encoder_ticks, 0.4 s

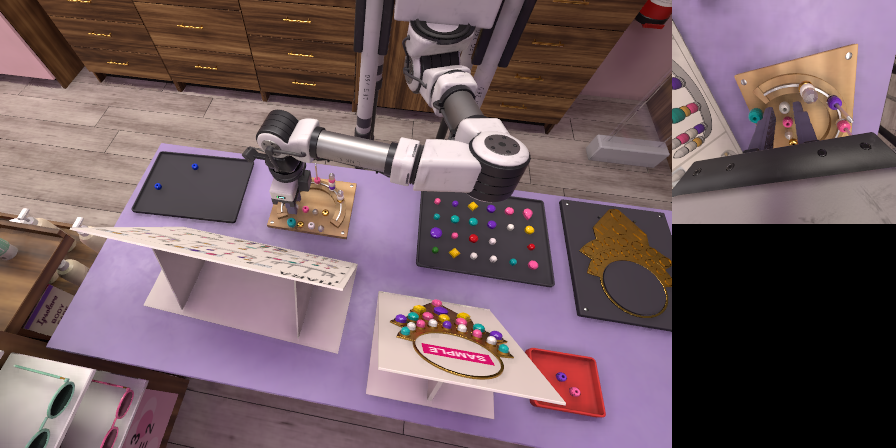R joints -22 101 86 120 78 88 -8, 564 -263 39, 0 0 -100, -100 0 0, 26. Torso joints 596. Base. Camera 975 -77 714, -48 -10 -87, -19 98 -1
1800,3200,3026,3410,2938,3047,1955,26,596,0,0,2048

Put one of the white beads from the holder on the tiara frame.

1801,3191,3042,3413,2954,3038,1953,9,596,0,0,2048
